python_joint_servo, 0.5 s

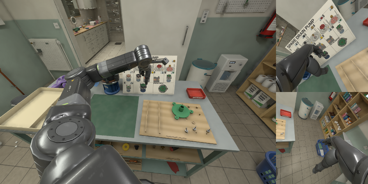R joints 6 125 29 106 116 -75 31, 376 -333 448, 0 0 -100, 100 0 0, 96, tips 15 -12 123, 21 106 124, 4 106 125, -13 107 122, -28 104 102. L joints 70 69 -55 110 52 -94 67, 479 406 197, 0 0 -100, -81 -58 0, 47, tips 15 -16 124, 24 -78 125, 7 -78 126, -10 -40 66, -21 -39 60. Torso joints 316. Base. Head 45 40. Camera 63 61 565, 52 54 -66, 71 -71 -2
right.servo_j([0.097, 2.184, 0.514, 1.851, 2.031, -1.301, 0.543])
right.gripper.move(0.096)
right.move_thumb(0.015, -0.012, 0.123)
right.move_index(0.021, 0.106, 0.124)
right.move_middle(0.004, 0.106, 0.125)
right.move_ring(-0.013, 0.107, 0.122)
right.move_little(-0.028, 0.104, 0.102)
left.servo_j([1.226, 1.200, -0.966, 1.918, 0.913, -1.640, 1.177])
left.gripper.move(0.047)
left.move_thumb(0.015, -0.016, 0.124)
left.move_index(0.024, -0.078, 0.125)
left.move_middle(0.007, -0.078, 0.126)
left.move_ring(-0.010, -0.040, 0.066)
left.move_little(-0.021, -0.039, 0.060)
torso.move(0.316)
base.move(0.000, 0.000, 0.000)
head.move(0.787, 0.699)

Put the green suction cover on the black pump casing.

right.servo_j([0.097, 2.185, 0.514, 1.851, 2.032, -1.302, 0.543])
left.servo_j([1.184, 0.959, -1.045, 1.891, 0.812, -1.540, 1.113])
left.gripper.move(0.046)
left.move_thumb(0.015, -0.015, 0.124)
left.move_ring(-0.010, -0.041, 0.066)
